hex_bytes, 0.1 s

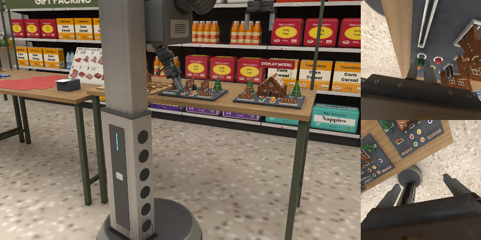R 367 40 1538, 0 100 0, 76 0 -65, 110. L -2 379 1801, 44 87 -22, 45 0 90, 16. Base. Camera 1285, 0 31 95, 100 0 0

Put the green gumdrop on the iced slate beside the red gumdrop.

80080080080080080000080080082E7FA8067F4E86800800800
